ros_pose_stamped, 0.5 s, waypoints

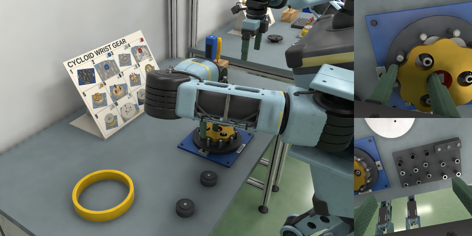R 383 -201 268, 0 0 -100, 0 -100 0, 110. L 401 59 65, 0 -1 -100, -34 -94 0, 44. Base. Camera 12 855 688, 46 -70 -54, -84 -54 0
right_pose: {position: {x: 0.3827, y: -0.2011, z: 0.2684}, orientation: {x: -1.000, y: 0.000, z: 0.000, w: 0.000}}
right_gripper: {position: 0.1100}
left_pose: {position: {x: 0.4010, y: 0.0588, z: 0.0649}, orientation: {x: 0.985, y: -0.174, z: 0.003, w: 0.002}}
left_gripper: {position: 0.0441}
base: {forward: 0.0000, left: 0.0000, turn_left: 0.000}

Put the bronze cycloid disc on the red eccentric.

right_pose: {position: {x: 0.3829, y: -0.2008, z: 0.2685}, orientation: {x: -1.000, y: 0.000, z: 0.000, w: 0.000}}
left_pose: {position: {x: 0.4030, y: 0.0584, z: 0.0655}, orientation: {x: 0.985, y: -0.173, z: 0.003, w: 0.004}}
left_gripper: {position: 0.0342}
base: {forward: -0.0001, left: 0.0000, turn_left: 0.000}
